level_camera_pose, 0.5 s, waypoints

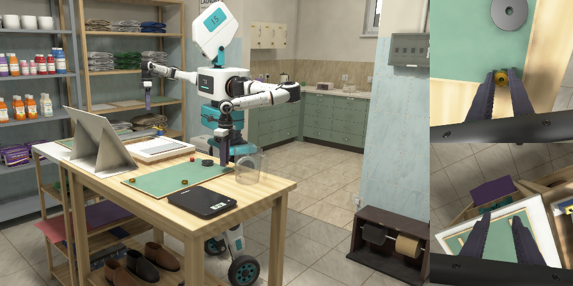R -416 395 2269, -1 100 0, 26 0 -97, 38. L 48 529 1588, -1 100 0, 46 0 89, 24. Base. Camera 572, 0 26 96, 100 -1 0
R396599817499600500526500403038 L512632647499600500546500589024 B500500500

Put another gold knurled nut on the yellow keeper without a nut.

R396599817500600500526500404038 L491619648500600499547501588014
